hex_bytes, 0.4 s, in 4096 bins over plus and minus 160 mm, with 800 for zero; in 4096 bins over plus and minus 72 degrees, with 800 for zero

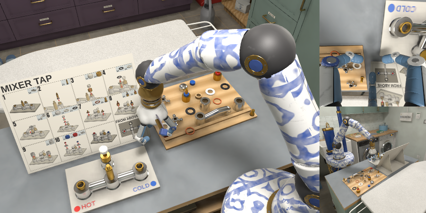R -39 760 586, 0 100 0, -99 0 15, 47, tips 0 -32 133, 27 16 133, -28 15 132. Base. Camera 853, -2 73 68, 100 3 0

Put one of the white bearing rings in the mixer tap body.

43970D9B0804804937AAD800800800800800800800800800800800800
